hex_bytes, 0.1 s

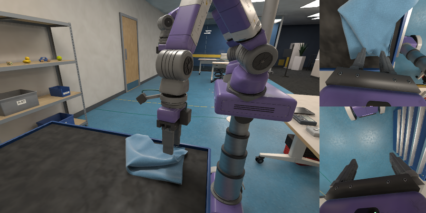R 29 107 889, 0 100 0, -30 0 -96, 94. L 36 261 386, 0 100 0, 46 0 89, 40. Camera 1277, 0 35 94, 100 0 0

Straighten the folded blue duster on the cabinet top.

80080080080080080000083281080C800800874AA8
